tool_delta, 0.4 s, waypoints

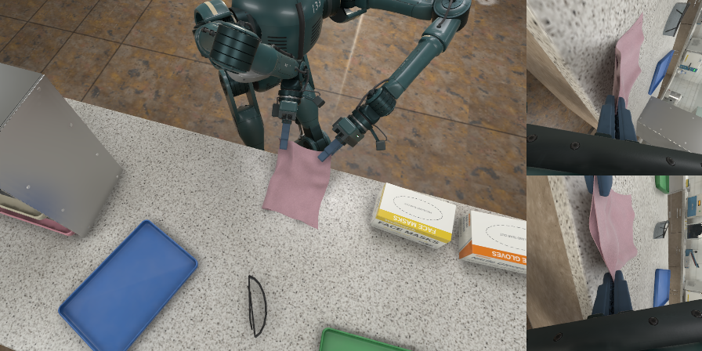R 47 832 515, -13 57 -81, -8 -82 -56, 3. L 159 834 476, -68 56 -47, -46 -83 -32, 2. Camera 891, -1 89 45, 100 1 0

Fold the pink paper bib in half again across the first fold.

R499572463514500500503 L505570461515500500498
